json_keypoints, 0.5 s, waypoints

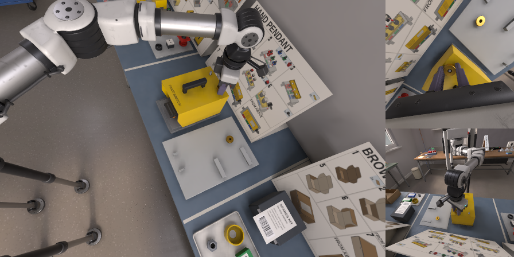R 897 71 149, 1 0 -100, -57 -82 0, 27. Base. Camera 586 -208 652, 28 32 -91, 90 -41 14
{"arm": {"points": [896.3, 71.2, 269.3, 910.5, 90.0, 149.4, 883.9, 51.6, 149.3]}, "base": [0.0, 0.0, 0.000]}

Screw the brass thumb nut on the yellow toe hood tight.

{"arm": {"points": [895.9, 72.1, 269.2, 906.8, 70.4, 149.3, 887.0, 73.5, 149.1]}}
